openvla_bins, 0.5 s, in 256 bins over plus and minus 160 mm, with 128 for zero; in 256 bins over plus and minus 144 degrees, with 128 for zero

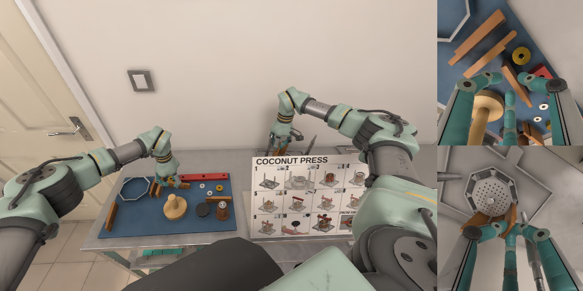R 273 6 751, 5 74 67, -100 2 5, 3, tips 0 -13 147, 4 5 146, -8 5 144. L -201 157 693, 0 75 66, 15 -66 74, 29, tips 0 23 147, 20 -11 147, -20 -11 146. Base. Head -24 41. Camera 632, 0 -75 -67

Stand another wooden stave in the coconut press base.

127 134 133 128 128 128 0 128 128 128 129 129 128 128 128 128 128 135 134 128 128 128 52 128 128 128 128 128 128 128 128 128 128 128 128 128 128
